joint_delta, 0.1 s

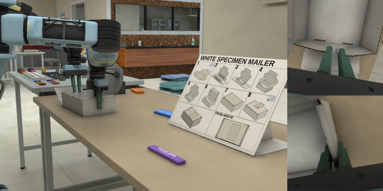R joints 112 26 -105 101 84 -74 77, 468 -90 40, 0 1 -100, -1 -100 -1, 13. L joints 130 38 -123 106 -75 53 -36, 473 152 78, -3 -24 -97, -100 9 1, 14. Torso joints 423. Base. Camera -137 -1355 331, 54 82 -17, 83 -55 0

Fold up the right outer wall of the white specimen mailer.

R496499496497495503501495 L496498499497501499498501 B500500500
